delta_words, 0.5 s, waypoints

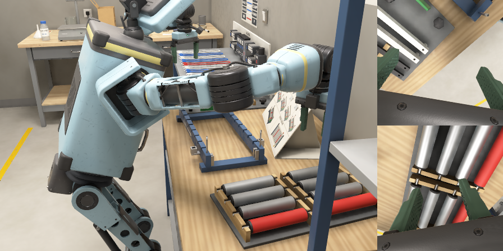R 351 463 999, 0 100 0, 75 0 -66, 52. L -24 418 1696, 0 100 0, -78 0 -62, 110. Base. Camera 682, -1 41 91, 100 2 0

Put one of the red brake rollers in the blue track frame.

R right 75 down 80 near 108 cw 28 L right 0 B500500500
